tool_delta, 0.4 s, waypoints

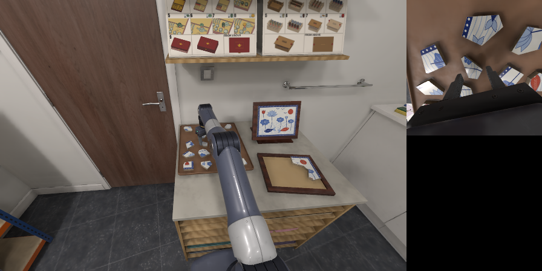R 11 631 713, 0 100 0, 82 0 57, 56. Base. Camera 1492, 0 63 77, 100 0 0

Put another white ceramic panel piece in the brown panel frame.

R499503517 B500500500
